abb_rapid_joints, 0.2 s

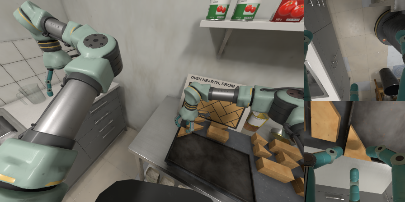R joints 95 25 -108 90 -111 89 73, 535 -118 123, -1 0 -100, -81 59 1, 46, tips 0 -31 146, 27 15 146, -27 15 146. L joints 111 -10 83 81 -63 -129 62, 485 435 379, 0 0 -100, 0 -100 0, 142, tips 0 82 147, 71 -41 147, -71 -41 147. Torso joints 486. Base. Camera 113 13 633, 77 11 -63, 14 -99 0
T_ROB_R: MoveAbsJ [95.3,25.0,-107.7,89.8,-111.0,88.9,73.3], vmax, fine, tool0;
T_ROB_R: g_MoveTo 45.8;
T_ROB_R: Set_thumb [0.0,-31.0,146.4];
T_ROB_R: Set_index [26.7,15.4,146.4];
T_ROB_R: Set_middle [-26.8,15.3,146.3];
T_ROB_L: MoveAbsJ [111.1,-9.9,83.1,80.9,-62.5,-129.4,62.1], vmax, fine, tool0;
T_ROB_L: g_MoveTo 142.1;
T_ROB_L: Set_thumb [0.0,82.0,146.6];
T_ROB_L: Set_index [71.1,-41.0,146.5];
T_ROB_L: Set_middle [-71.1,-41.1,146.5];
Set_torso [485.6];
Set_base [0.0,0.0,0.0];

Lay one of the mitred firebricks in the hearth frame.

T_ROB_R: MoveAbsJ [95.4,25.0,-107.9,89.5,-110.7,88.7,71.4], vmax, fine, tool0;
T_ROB_R: Set_thumb [0.0,-31.2,146.4];
T_ROB_R: Set_index [27.0,15.7,146.5];
T_ROB_R: Set_middle [-26.6,15.3,146.2];
Set_base [0.1,0.1,0.0];
